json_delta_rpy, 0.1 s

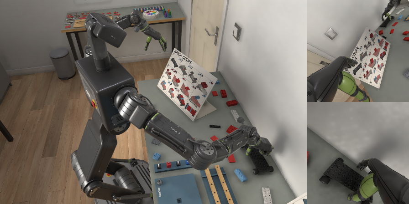R 554 -506 52, 0 0 -100, 92 -39 0, 82, tips 15 -2 124, 23 95 125, 6 95 125, -10 40 66, -22 39 59. L 446 266 325, 0 0 -100, -77 64 0, 96, tips 15 12 123, 21 -106 124, 4 -106 125, -13 -107 122, -28 -104 102. Base. Camera -215 -843 1061, 36 64 -68, 85 -53 -5

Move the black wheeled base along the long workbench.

{"right": {"position": {"x": -0.1, "y": 0.2, "z": -6.1}, "grip": 0.85}}
